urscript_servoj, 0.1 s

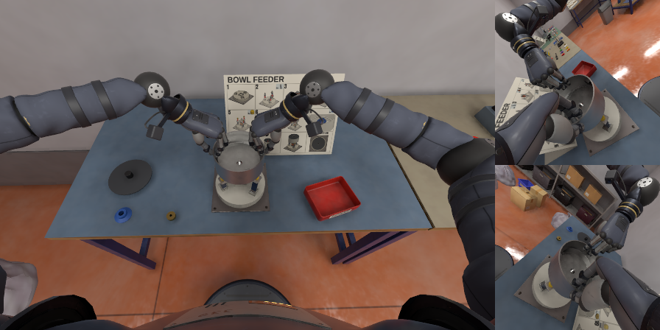R joints 68 35 -72 94 95 -66 -39, 507 -46 206, 0 0 -100, -2 100 0, 0, tips 15 38 124, 23 51 126, 7 52 125, -10 43 56, -22 41 51. L joints 84 44 -95 98 109 -53 -44, 502 100 206, 0 0 -100, -3 100 0, 0, tips 15 -43 123, 24 -57 125, 6 -57 124, -10 -41 57, -21 -40 52. Torso joints 798. Base. Head 0 55. Camera 124 0 679, 57 0 -82, 0 -100 0
servoj([1.1811, 0.6023, -1.2618, 1.6409, 1.6536, -1.1457, -0.6851]) # right
rq_move(255) # right
set_thumb([0.015, 0.038, 0.124]) # right
set_index([0.023, 0.051, 0.126]) # right
set_middle([0.007, 0.052, 0.125]) # right
set_ring([-0.010, 0.043, 0.056]) # right
set_little([-0.022, 0.041, 0.051]) # right
servoj([1.4598, 0.7741, -1.6531, 1.7105, 1.9075, -0.9194, -0.7761]) # left
rq_move(255) # left
set_thumb([0.015, -0.043, 0.123]) # left
set_index([0.024, -0.057, 0.125]) # left
set_middle([0.006, -0.057, 0.124]) # left
set_ring([-0.010, -0.041, 0.057]) # left
set_little([-0.021, -0.040, 0.052]) # left
set_torso([0.798])
set_base([0.000, 0.000, 0.0000])
set_head([-0.0009, 0.9590])

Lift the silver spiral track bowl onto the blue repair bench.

servoj([1.2385, 0.5392, -1.2588, 1.6245, 1.6543, -1.1759, -0.6193]) # right
set_thumb([0.018, 0.059, 0.116]) # right
set_index([0.020, 0.037, 0.121]) # right
set_middle([0.006, 0.042, 0.120]) # right
set_little([-0.021, 0.041, 0.051]) # right
servoj([1.4905, 0.8341, -1.6135, 1.7170, 1.9566, -0.9923, -0.8145]) # left
set_thumb([0.017, -0.059, 0.115]) # left
set_index([0.022, -0.047, 0.122]) # left
set_middle([0.005, -0.049, 0.120]) # left
set_base([0.000, 0.000, 0.0003])
